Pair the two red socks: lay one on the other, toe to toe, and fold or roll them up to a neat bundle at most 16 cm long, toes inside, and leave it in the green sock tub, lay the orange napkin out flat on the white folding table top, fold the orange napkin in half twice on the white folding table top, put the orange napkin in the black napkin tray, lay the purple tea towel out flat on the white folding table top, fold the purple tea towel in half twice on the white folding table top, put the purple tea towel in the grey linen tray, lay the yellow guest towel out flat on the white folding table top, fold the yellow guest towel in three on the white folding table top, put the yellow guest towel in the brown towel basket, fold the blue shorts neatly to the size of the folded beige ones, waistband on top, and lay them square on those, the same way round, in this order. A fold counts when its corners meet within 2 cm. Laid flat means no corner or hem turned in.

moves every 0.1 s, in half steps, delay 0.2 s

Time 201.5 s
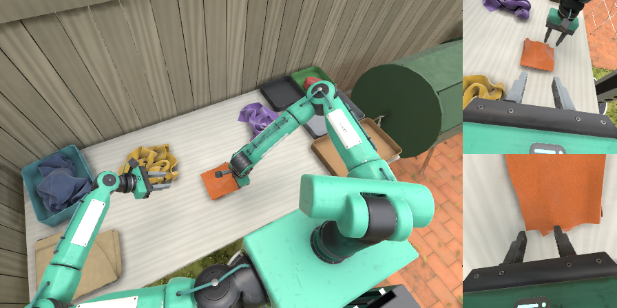C559 R507762368495599511457487589056e581663402 L439718349573558536545499410043e395676236

R504516498
R504512500500500500500
R502512500e492504498
R502512500
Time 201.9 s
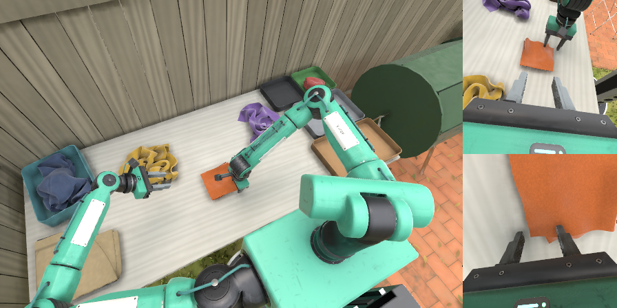C559 R507768366496600509456490589056e580667402 L439718349573558536545499410043e395676236

R502510500
hold
hold
R502504500
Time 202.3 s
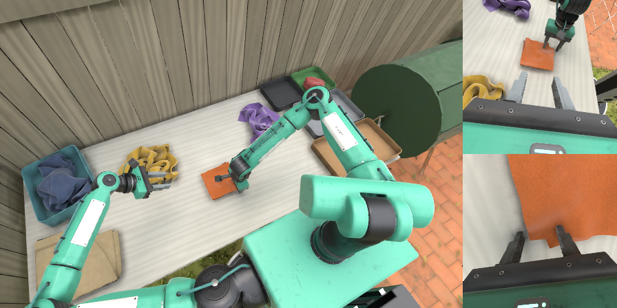C559 R507770367496600508456491589056e579668402 L439718349573558536544499410043e395676236

hold
R502504500502500500493
R502504502
R500504508504500502488
R498502510
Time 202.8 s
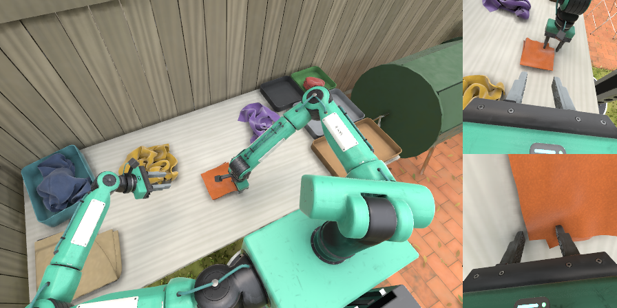C559 R507770366497600508456491589049e579668402 L439718349573558536544499410043e395676236

R498502512506500504490
R496502512508502504500
R498502510508502504493
R496502510508500504500
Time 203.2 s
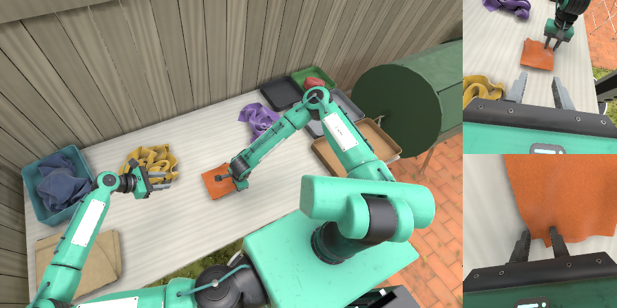C559 R507770368495599510456489589035e579668402 L439718349573558536544499410043e395676236

R498502510510500504492
R496504512512500506500
R496502510512500506492
R496504512510500506500
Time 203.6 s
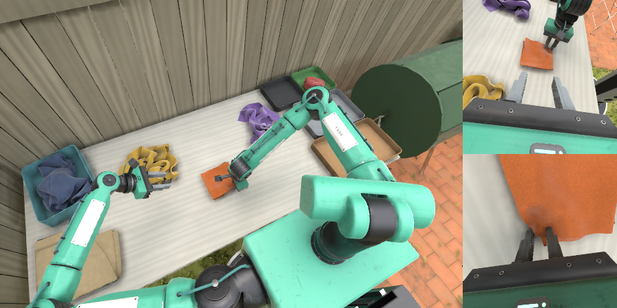C559 R506770369493599515457483589022e578667402 L439718349573558536544499410043e395676236

R496504508508500504494
R496506512
R498504508
R496504512
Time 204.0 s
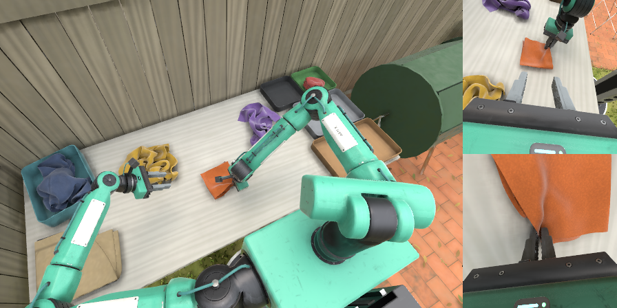C559 R505770371490597521457477587007e577667401 L439718349573558536544499410043e395676236

R496502510
hold
R500502504502500502495
hold
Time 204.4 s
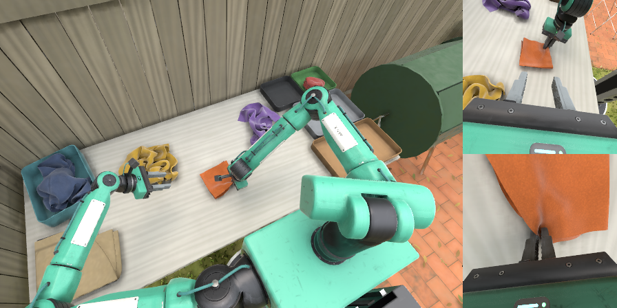C559 R504770373490597521457477587006e577667401 L439718349573558536545499410043e395676236

R502502500500500500500
hold
hold
hold
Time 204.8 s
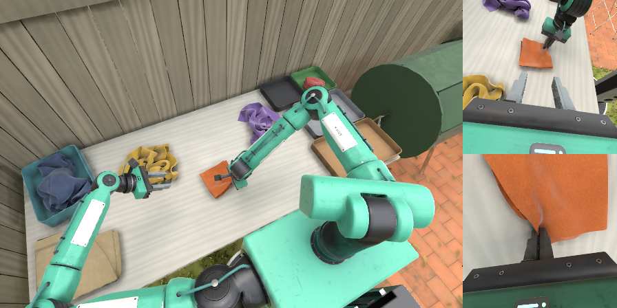C559 R504770373490597522457476587002e578667401 L439718349573558536545499410043e395676236

hold
R504486498498500498500
R506472498494500498500
R508462496492500498500
R510460496494500498500e510470502
R510460498494500496500
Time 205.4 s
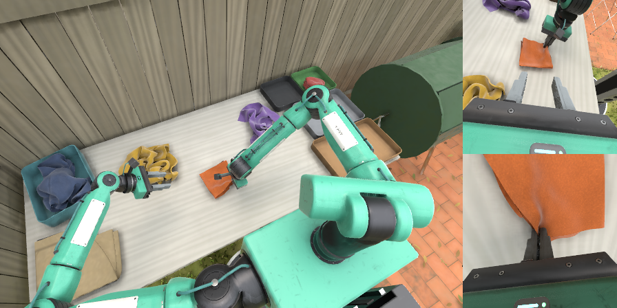C559 R504768373491598520457478588002e579666402 L439718349573558536545499410043e395676236

R508460498494500496500
R508460496492500496500
R508464496494500498500
R506476498
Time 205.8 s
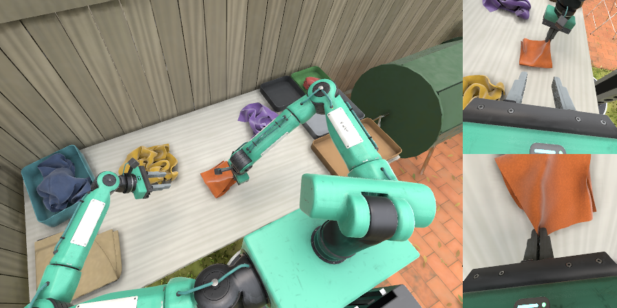C559 R506759373493599515457483589002e581659402 L439718349573558536545499410043e395675236

R504492498498500500500
hold
hold
hold
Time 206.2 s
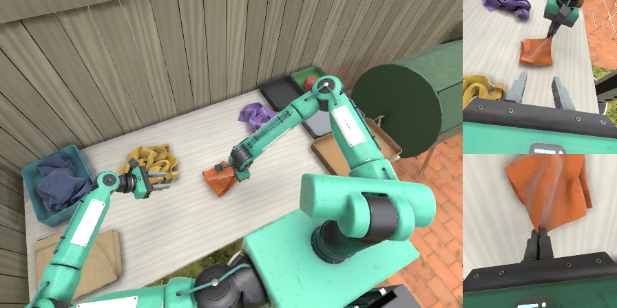C559 R507754372494599512457486589002e584657403 L439718349573558536545499410043e395675236

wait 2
R502492500
R504466504498500498500
R504438508496500498500
R506422512494500498500e522454498
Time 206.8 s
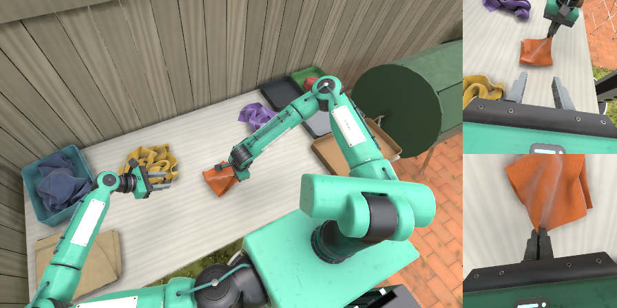C559 R507754372494599512457486589002e584657403 L439718349573558536545499410043e395675236

R508424512494500498500e524454497
R508422512494500496500
R508422510494500496500
R506420512494500498500
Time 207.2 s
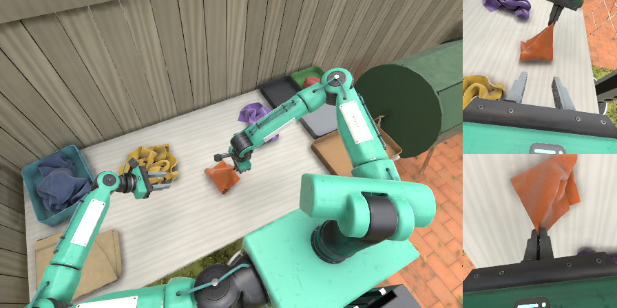C559 R507740375495600509456490589002e589648403 L439718349573558536545499410043e395676236

R504420510496500498500
R506422510494500502500e524466495
R506426508494500506500
R510428510494500508500
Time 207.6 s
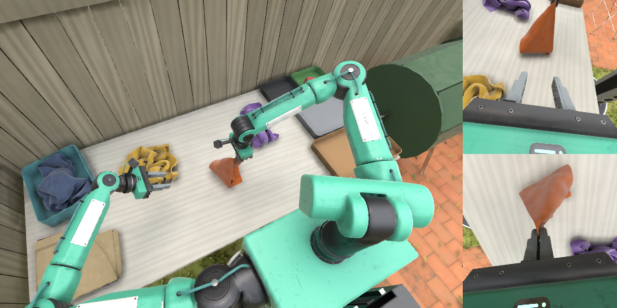C559 R508723377498600505456494590002e594640402 L439718349573558536545499410043e395676236

R512430512494500508500
R510430512494500508500
R508428510494500508500e532480495
R510428510494500508500e532480493
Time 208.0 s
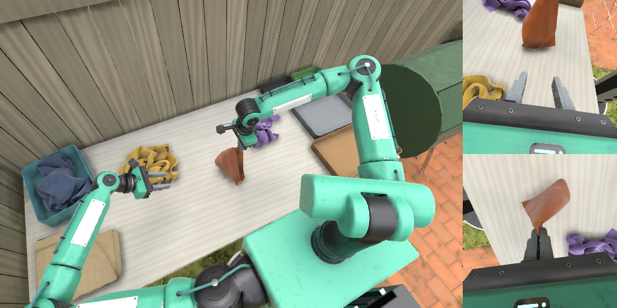C559 R509707380493600500456496590002e602635401 L439718349573558536545499410043e395676236

R510428510494500508500e532484493
R510426510494500508500e528488493
R510424510494500508500e526486495
R508426508494498508500e522488494
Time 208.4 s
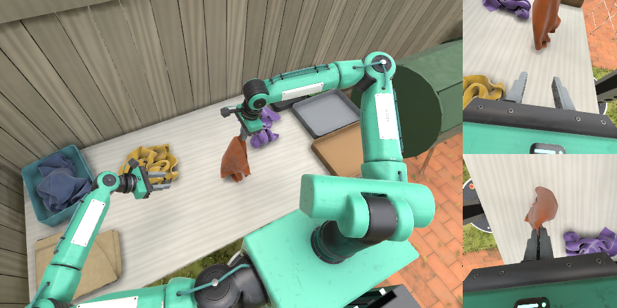C559 R511692382487599496456498590002e610631399 L439718349573558536545499410043e395676236

R508428508494500508500e518488494
R508428508494500508500e518490492
R510430506494500508500e516488492
R508456502496500506500
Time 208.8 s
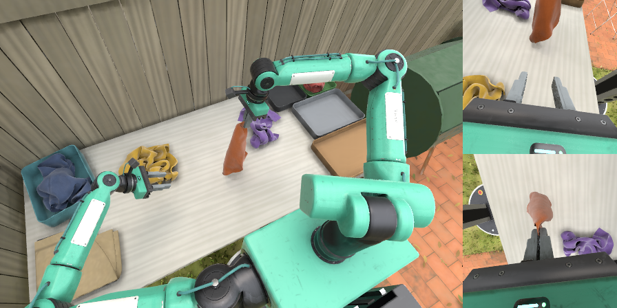C559 R512676384481598491456499590002e615627398 L439718349573558536545499410043e395676236

hold
hold
R502500500
hold
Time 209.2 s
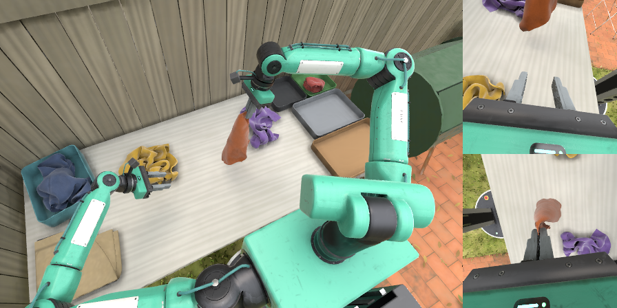C559 R513667385477597489456500590002e618626396 L439718349573558536544499410043e395676236

hold
R504498498
hold
hold
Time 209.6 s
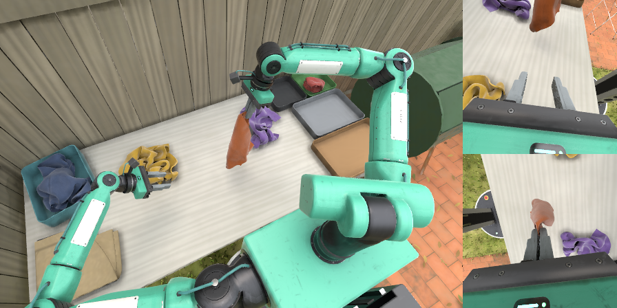C559 R513667385477597489456500590002e618626397 L439718349573558536544499410043e395676236

hold
hold
hold
hold
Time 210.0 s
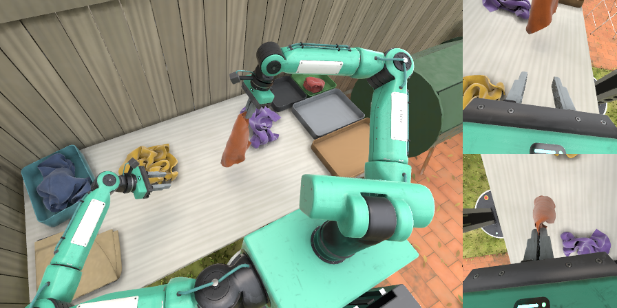C559 R513667385477597489456500590002e618626396 L439718349573558536545499410043e395676236

hold
hold
hold
hold
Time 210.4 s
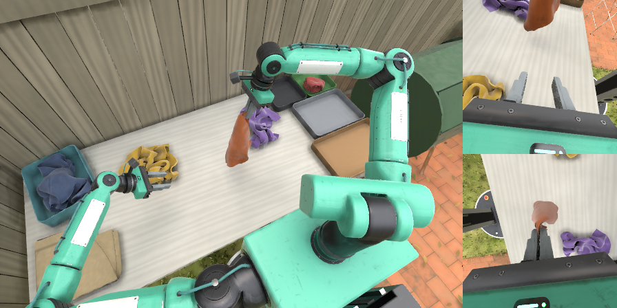C559 R513667385477597489456500590002e618626396 L439718349573558536545499410043e395676236

hold
hold
hold
hold
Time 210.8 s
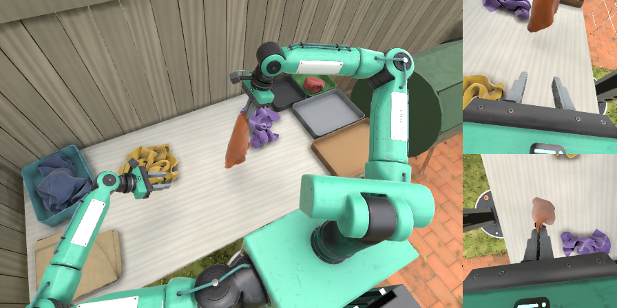C559 R513667385477597489456500590002e618626396 L439718349573558536545499410043e395676236

hold
hold
hold
hold
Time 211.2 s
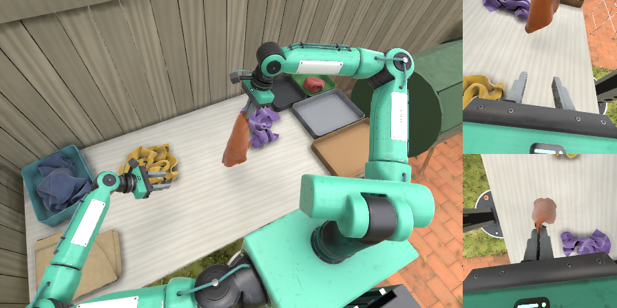C559 R513667385477597489456500590002e618626396 L439718349573558536545499410043e395676236

hold
hold
hold
hold
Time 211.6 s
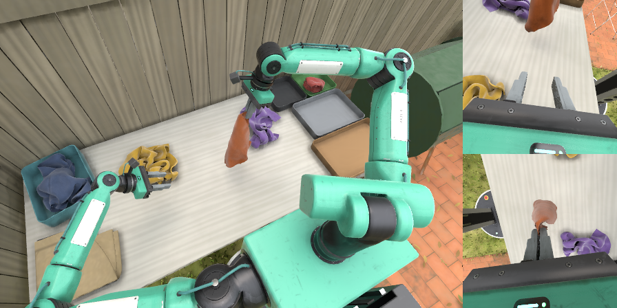C559 R513667385477597489456500590002e618626396 L439718349573558536545499410043e395676236

hold
hold
hold
hold
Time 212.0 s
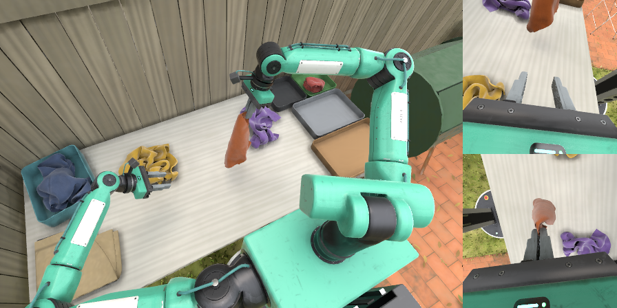C559 R513667385477597489456500590002e618626396 L439718349573558536545499410043e395676236

hold
hold
hold
hold
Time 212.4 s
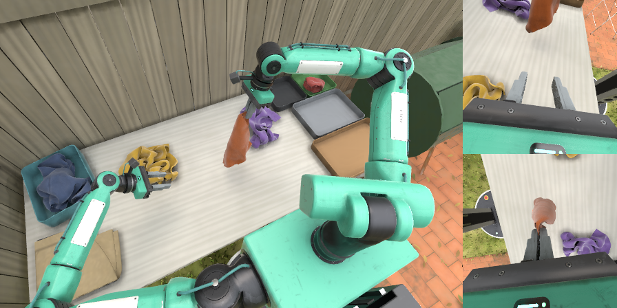C559 R513667385477597489456500590002e618626396 L439718349573558536545499410043e395676236

hold
hold
hold
hold
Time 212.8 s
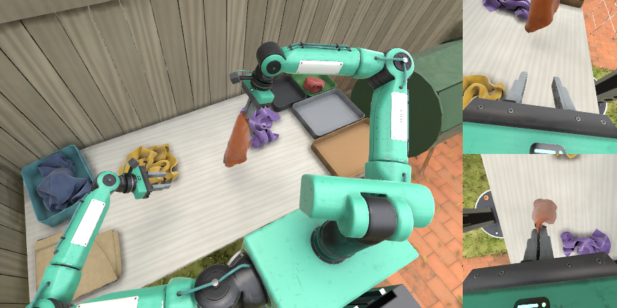C559 R513667385477597489456500590002e618626396 L439718349573558536545499410043e395676236

hold
hold
hold
hold
